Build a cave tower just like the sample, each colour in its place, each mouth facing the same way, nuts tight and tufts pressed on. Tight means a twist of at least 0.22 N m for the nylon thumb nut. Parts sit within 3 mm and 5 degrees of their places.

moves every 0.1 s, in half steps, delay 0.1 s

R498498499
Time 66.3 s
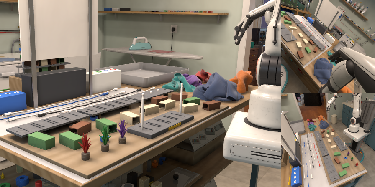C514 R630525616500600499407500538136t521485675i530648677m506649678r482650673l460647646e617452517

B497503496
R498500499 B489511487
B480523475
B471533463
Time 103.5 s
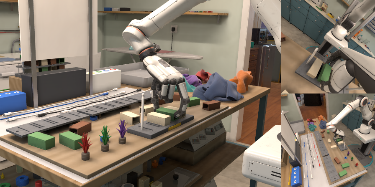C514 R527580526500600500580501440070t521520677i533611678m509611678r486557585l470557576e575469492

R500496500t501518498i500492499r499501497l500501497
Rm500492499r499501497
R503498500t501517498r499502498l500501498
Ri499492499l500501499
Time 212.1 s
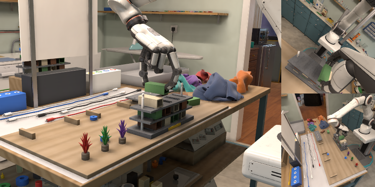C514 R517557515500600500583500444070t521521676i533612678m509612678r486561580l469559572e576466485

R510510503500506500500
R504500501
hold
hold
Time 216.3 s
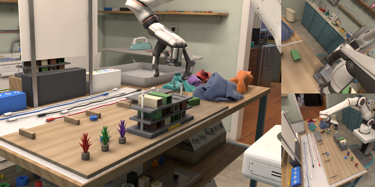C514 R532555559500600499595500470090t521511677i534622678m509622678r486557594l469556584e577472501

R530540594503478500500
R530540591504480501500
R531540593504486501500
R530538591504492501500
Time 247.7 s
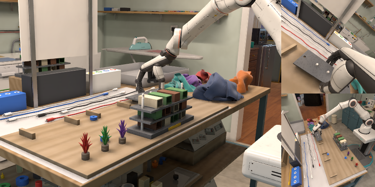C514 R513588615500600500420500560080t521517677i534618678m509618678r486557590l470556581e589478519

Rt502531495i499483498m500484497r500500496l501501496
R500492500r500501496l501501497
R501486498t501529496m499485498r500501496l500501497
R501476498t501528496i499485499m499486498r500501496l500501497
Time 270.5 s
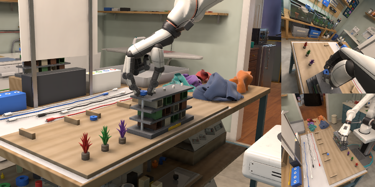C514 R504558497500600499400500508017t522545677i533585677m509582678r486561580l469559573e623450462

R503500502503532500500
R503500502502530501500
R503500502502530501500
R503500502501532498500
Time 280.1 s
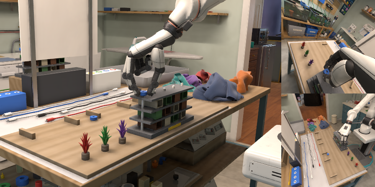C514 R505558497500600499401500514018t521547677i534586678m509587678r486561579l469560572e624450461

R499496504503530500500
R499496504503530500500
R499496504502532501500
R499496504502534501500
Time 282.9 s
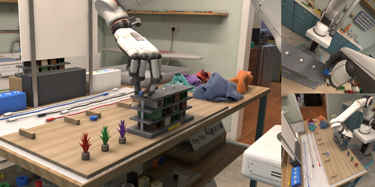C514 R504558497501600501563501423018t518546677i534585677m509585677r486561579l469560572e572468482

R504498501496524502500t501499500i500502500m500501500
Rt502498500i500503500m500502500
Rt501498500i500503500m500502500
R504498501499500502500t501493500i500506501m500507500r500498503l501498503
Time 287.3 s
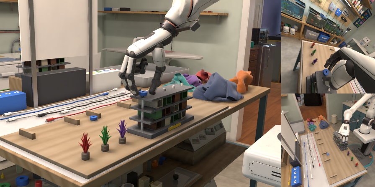C514 R504557497500600501407500464034t521538677i534594678m509594677r486558594l470555585e615450466

R502502501498426499500
R502502501498416499500
R503502500498408496500t501504500i500497500m500498501
R503500500498420496500t501509500i500492500m500493501
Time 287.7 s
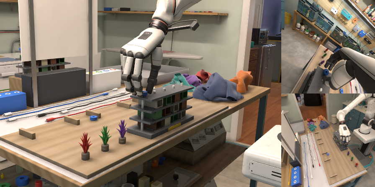C514 R504558497499600502446500416033t521539677i534593678m509593678r486558594l470555585e600454476

R502500501498440496500t500513500i500488500m500489500
R503500500498468496500t500502499i500499499m500499499
R503500500498490496500t500505497i499497498m500499498r500500498l501501498
Rt501513495i498494497m500497497r500500496l501501496
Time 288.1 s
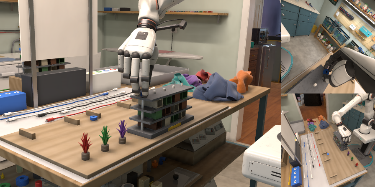C514 R504558497499600500472500404021t522546676i534588678m509588677r486558593l470555584e592457480

Rt501511497i499495499r500500496
R503498500i499495499r500500496l501501496
Rr500500496l501501496
R503498500500508500500m500496499r500500496
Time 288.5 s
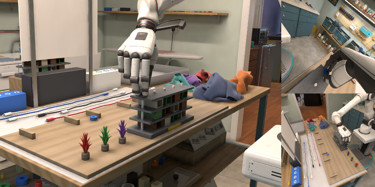C514 R504558497500600500472500404019t521547676i534587678m509587676r486558588l470557579e591457481

R503498500500522500500i499494498r500501496l500501497
R503498500500548500500r500501496l500501497
R502496501500578500500t502511497r499501496l500501497
R502496501500592503500t502513496i499493498m500495498r499501496l500501497
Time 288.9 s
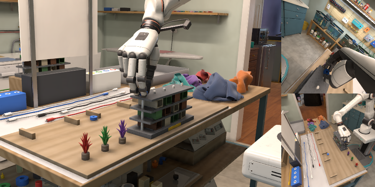C514 R504558497502600499440501420018t522547676i534587678m509586677r486558583l470558575e599454476

R502496501502590504500t501515496i499492498m500494498
R502496501502582504500t501516496r500502498
R502496501502566504500m499494498l500501499
R502496501502552504500r500502499
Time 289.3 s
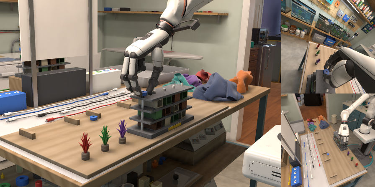C514 R505558497501600498405501470018t522548676i534587678m509586677r486560580l469559572e615450466

R502496501503546502500
R500496503504546501500
R500496503503542502500
R500496503502536501500
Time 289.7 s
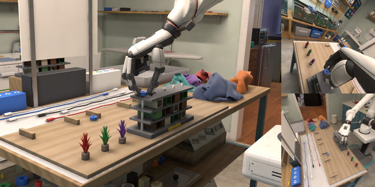C514 R505558497500600499400500504017t522548676i534587678m508585677r486561579l469560572e623450462

R500496503502532501500
R500496503502532501500
R500496503503532500500
R500498503501532498500
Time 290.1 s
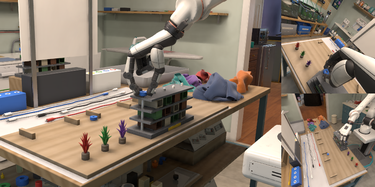C514 R505558497500600499404500529017t522547676i534587678m508585677r486561579l469560572e626450461

R500498503500532500500
R499496504503532500500
R499496504503534500500
R499498504501536498500
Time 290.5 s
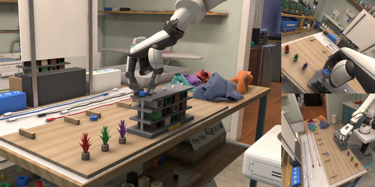C514 R505558497500600499415500552017t522547676i534587678m508584676r486561579l469560572e627450461

R501498506501536498500
R501496506501536498500
R502498504501546498500
R502498504501564498500
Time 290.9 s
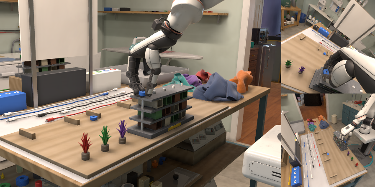C514 R505558497500600499434501575017t522547676i534587678m508584676r486561579l469560572e623450462

R502498504501576498500
R502498504501586498500
R502498504500594497500
R502500504501600496500
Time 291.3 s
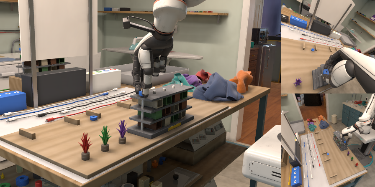C514 R505558497498600499492501600017t522547676i534586678m508584676r486561579l469560572e608451463

R504500505501602496500
R505500504498604496500
R506500505498604496500
R506500505498600496500t502518494i498492497m500496498
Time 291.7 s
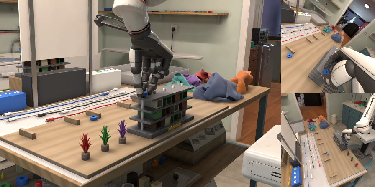C514 R504557497498600501565501576017t521546677i534586678m508584676r486561579l469560572e585458464

R506502502497602498500
R506502502497602498500
R506500502497604498500
R507500500496602499500
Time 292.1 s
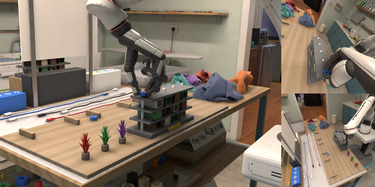C514 R504557497499600502600501509017t520546676i534585677m508584676r486561579l469560572e571467471

R507500500496604499500
R507500500496600499500
R507500500494596501500t504516495i499495498m500497499
R507498500496582502500t502506499i500498500m500499500
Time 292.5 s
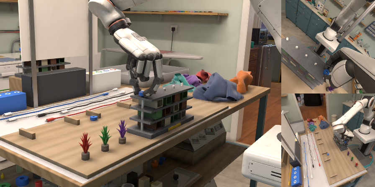C514 R504558497500600502578501437017t519546676i534585677m508584676r486561579l469560572e570469480

R506498502496564502500t500499500i500501500m500501500
R506498499496538502500i500501500
R504500501496516502500t501499500i500502500m500501500
R504500501t501498500i500502500m500502500
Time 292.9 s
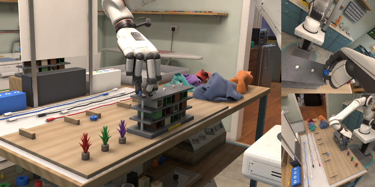C514 R504558497501600501554501416021t518544676i534587677m508586676r486561579l469560572e573467483

Rt502496500i500505500m500505500r500500501l500500501
Rt502495500i500505500m500507501r500499502l500499502
Ri500504501r500497508l501497507
R503498500500494500500t501499500i500502501m501503501r500498506l501497509
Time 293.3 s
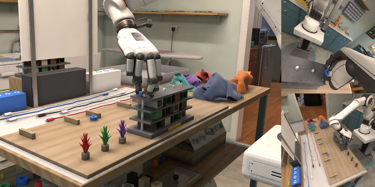C514 R505558497500600500554500416033t520539676i534592678m508593677r486559583l469558575e574467483

R503498500500480500500i500501500l500499505
R504500498500458500500i500501500r500498505l500500502
R504500498500430500500l501500502
R503498500500410500500r500499504
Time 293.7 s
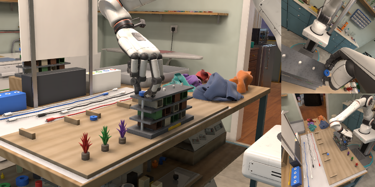C514 R505558497499600500579500438034t521539676i534594678m509594677r486556591l469557581e570468480

R501498498501402498500r500500503l501500502
R501500498504398498500r500501502l500499502
R504500498504400498500
R504498501504400498500
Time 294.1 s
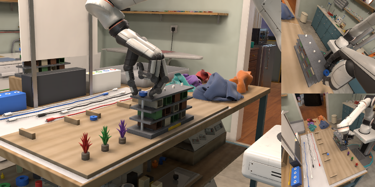C514 R505558497499600499600501509034t521539676i534594678m509594677r486557593l469556584e571466472

R504496501504398498500l501500501
R503496500503400500500
R502496501503398500500
R502496501503398500500
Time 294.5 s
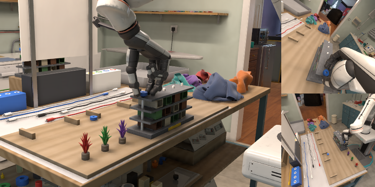C514 R505558497500600499564501577034t521539676i534594678m509594677r486557594l470556585e584458464

R503496500502398501500
R503494500503398502500
R503494500503396502500
R503496500500400503500
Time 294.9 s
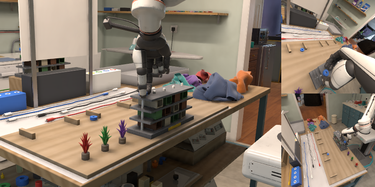C514 R505558497501600500491500600034t521539676i534594678m509594677r486557594l470556585e606451463

R504496501500404503500
R503496502500412503500
R502496501500432503500
R502496501499450504500
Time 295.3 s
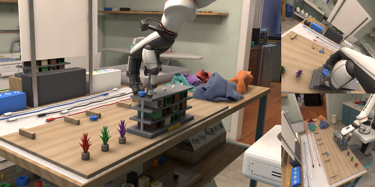C514 R505558497502600500432501574034t521539676i534594678m509594677r486557594l470556585e622450462

R504498501499460504500
R503498502499462504500
R503498502499462502500
R500496503499464502500
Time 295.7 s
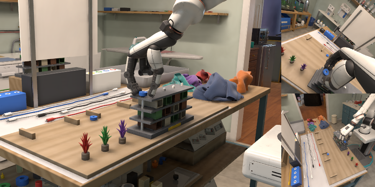C514 R505558497501600500413501549034t521539676i534594678m509594677r486557594l470556585e626450461

R500496503499468502500
R502498501499470502500
R502498501499468502500
R502498501499468502500
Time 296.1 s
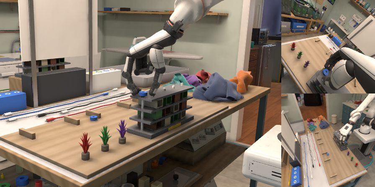C514 R505558497501600501403501526034t521539676i534594678m509594677r486557594l470556585e625450461

R500498503499468502500
R502498501499466502500
R502500501497462500500
R502500501497458500500
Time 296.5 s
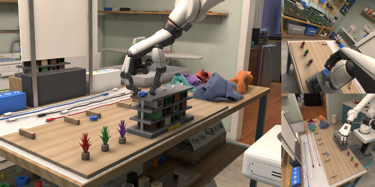C514 R505558497500600501400500499034t521539676i534594678m509594677r486557594l470556585e622450462

R499498502499458502500
R500498500499458502500
R502500501498450499500
R502500501498436499500
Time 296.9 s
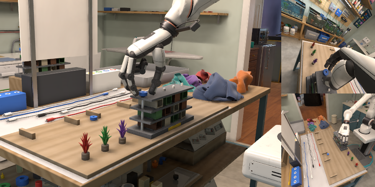C514 R504558497500600501406500465034t521539676i534594678m509594677r486557594l470556585e615450466

R502500501498424499500
R502502501498414499500
R502502501498408496500t500502500i500497500m500498500
R502502501498420496500t500508500i500491500m500492500
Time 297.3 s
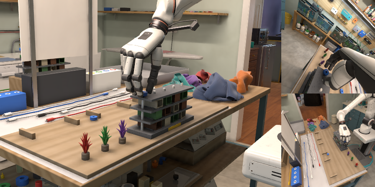C514 R504558497498600501447500415033t521539676i534593678m509593677r486557594l470556585e599454476

R503500500498442496500t500512500i500488500m500489500
R503500500498470496500t500511500i500494500m500490500
Rt501501499i499498499m500500499
Rt501509496i498495497m499498497r500500497l500500497
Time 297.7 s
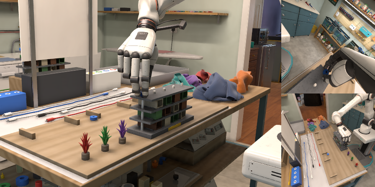C514 R504557497499600500472500404020t521545678i534587679m509586679r486557594l470556585e592457480

R504502501500500497500t501516494i498491497m499494496r500500496
Rt501517495m500493497r500500496l501500496
R503498500i499490497m500493497r500500496l501501496
R503498500500502500500r500500496
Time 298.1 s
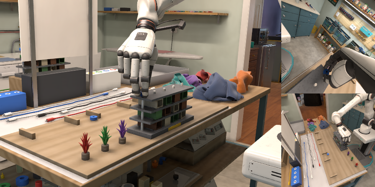C514 R504558497500600500472500404018t521546676i534586678m509586677r486557588l470556580e591457481

R503498500500516500500r499501496l501501497
R504498501500534500500m500493498r499501496l500501497
R504498501500562500500
R503496500500586503500r500501496l500501497
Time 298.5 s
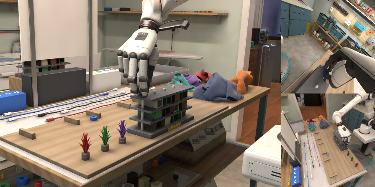C514 R504558497502600499447500415018t520547676i534585678m509587677r486558584l470558576e597455478

R503496500502590504500
R503496502502586504500t503517495r500501497l500501497
R502496501502576504500
R502496501502558504500m499492497r499502499
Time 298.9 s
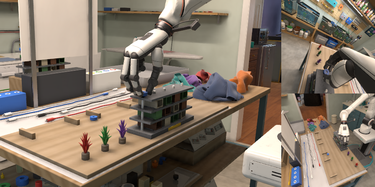C514 R505558497501600499407501464018t520546676i534585678m509586677r486559580l469559573e613451467

R502496501503550502500
R500496503502548501500
R500496503502546501500
R500496503502540501500
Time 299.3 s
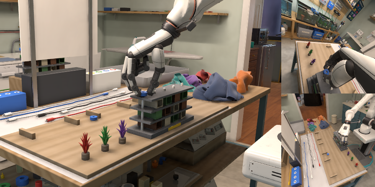C514 R505558497501600499400501501018t521546676i535585678m509585677r485560580l469559573e622450462

R502496501502532501500
R500496503502530501500
R500496503503532500500
R500496503503532500500
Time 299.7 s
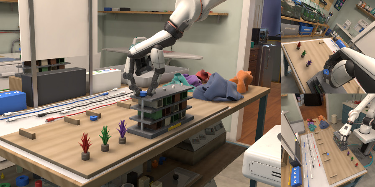C514 R505558497500600499403500526018t521546676i535585678m508585677r485560580l469559573e625450461

R500496503502532501500
R500496503500534500500
R500496503501534498500
R500496503501534498500
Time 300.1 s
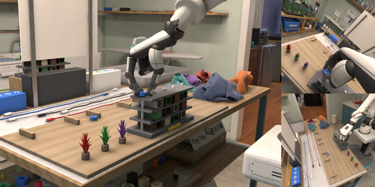C514 R505558497500600499413500549017t520546676i535585678m508585677r485560580l469559573e626450461

R502496504500536500500
R502496504500536500500
R502496504501540498500
R502496504501556498500
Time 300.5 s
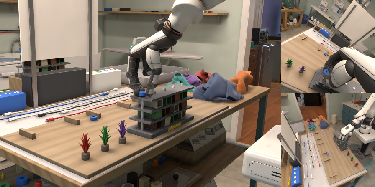C514 R505558497499600499430501572017t520546676i535585678m508585677r485560580l469559573e624450462

R502498504501570498500
R502498504501580498500t504517495m500495498r500501499
R502498504501590498500
R502498504501596496500
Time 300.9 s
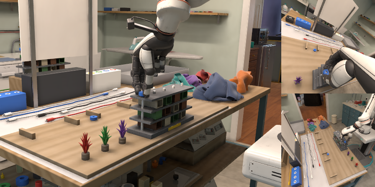C514 R505558497498600500483500599017t520546676i534584678m509585677r486561579l469559572e610451463

R502498504499602494500
R505500504498602496500
R505500504500602497500
R505500504498604496500
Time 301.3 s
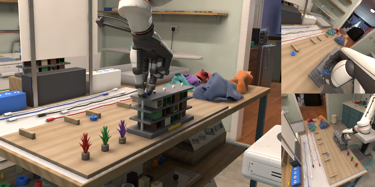C514 R504558497498600501557500582017t520546676i534584678m509584677r486561579l469559572e587457463

R506500502497602498500
R508500503497602498500
R506500502497604498500
R506500502496602499500t506519494
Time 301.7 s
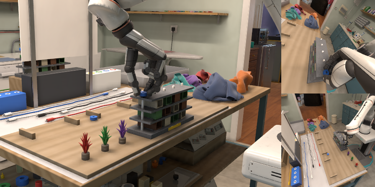C514 R504558497499600502598500518017t519546676i534583677m508584677r486561579l469559572e571466470

R507500500496600499500
R507500500496600499500
R507500500494600501500
R506500502496592502500t504511497i499496499m500497499
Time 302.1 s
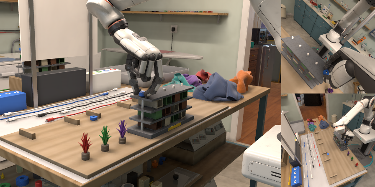C514 R504558497500600502583501445017t519546676i534583677m508584677r486561579l469559572e569469479

R506498502496574502500t501502500i500499500m500499500
R506498499496552502500t500499500i500501500m500501500
R506498499496524502500t501498500i500502500m500501500
Rt501498500i500503500m500502500
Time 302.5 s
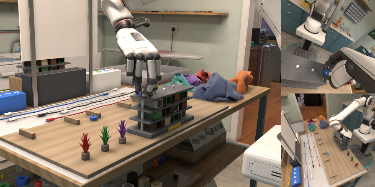C514 R505558497501600501555500416020t518544676i534584677m508586677r486561579l469559572e573467483

Rt501498500i500503500m500502500
Rt501495500i500507500m500507500r500499502l501498503
Rt502496500i500507500r500499505l500499505
Rr500496507l501497505
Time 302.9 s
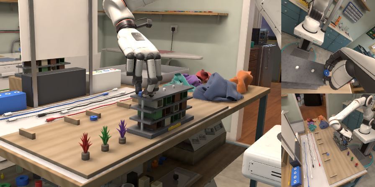C514 R505558497500600500555500416031t520539676i534591677m508592677r486559582l469558575e574467483

Ri499502501m501502501r500498508l501498507
R503500500500488500500r500500505l500500504
R503500500500472500500r500501505l500501504
R503500500500444500500r500500503l501500502
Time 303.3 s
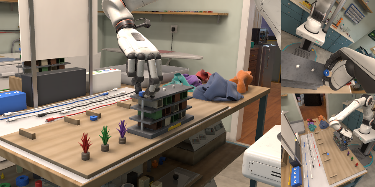C514 R505558497500600500563500422034t520539676i533594678m509594678r486558590l469557582e572468482

R504498501502418501500r500500503l501499503
R502498497503406500500i500501500r500499502
R502500497502398497500
R503500500502396497500
